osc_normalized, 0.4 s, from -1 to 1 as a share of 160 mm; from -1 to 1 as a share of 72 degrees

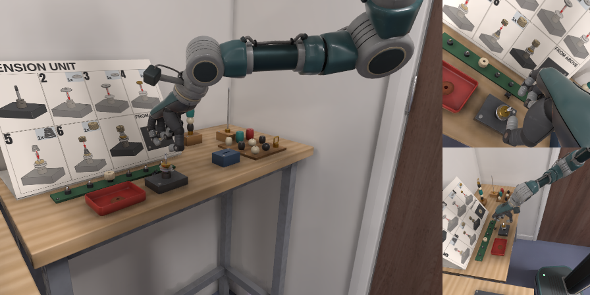R 488 -198 935, 0 4 -100, 98 -18 -1, 23, tips 16 20 107, 17 73 107, 7 44 74, -10 40 66, -21 39 59. Base. Camera 26 254 1154, 54 -78 -31, -82 -57 2

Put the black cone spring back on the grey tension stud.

[0.062, -0.023, 0.093, -0.006, -0.003, 0.175, 0.53, 0.000, 0.000, 0.000, 0.000, 0.000, 0.000, 0.000, 0.000, 0.000, 0.000, 0.000, 0.000, 0.000, 0.000, 0.000, 0.000, 0.000, 0.000]
